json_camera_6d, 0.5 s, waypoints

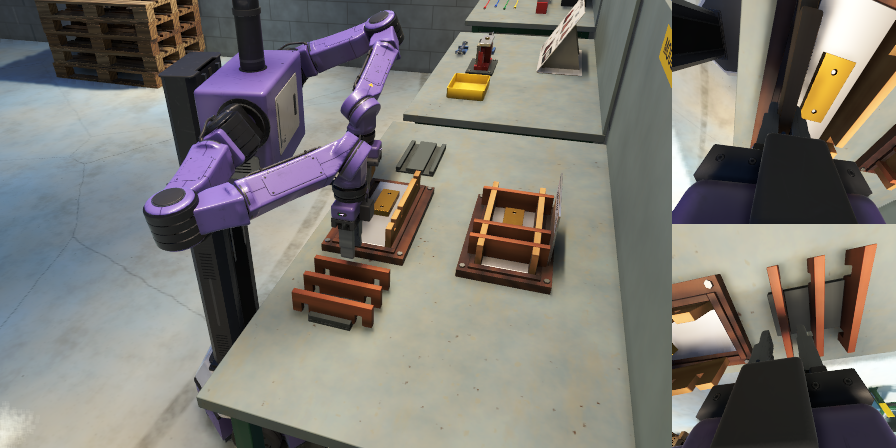R 32 47 1143, 4 84 55, -34 52 -78, 36. L 64 -96 1382, 3 83 55, 97 12 -23, 18. Base. Camera 765, -3 -84 -55
{"right": {"position": [0.032, 0.047, 1.143], "rotation": [0.938, 0.160, -0.307, -0.345, 0.524, -0.779], "gripper": 0.036}, "left": {"position": [0.064, -0.096, 1.382], "rotation": [0.258, -0.539, 0.802, 0.966, 0.116, -0.233], "gripper": 0.018}, "base": [0.000, 0.000, 0.000]}

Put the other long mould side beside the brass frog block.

{"right": {"position": [0.032, 0.046, 1.143], "rotation": [0.938, 0.160, -0.307, -0.345, 0.524, -0.779], "gripper": 0.036}, "left": {"position": [0.064, -0.079, 1.392], "rotation": [0.347, -0.525, 0.778, 0.937, 0.165, -0.306], "gripper": 0.000}, "base": [0.000, 0.000, 0.000]}
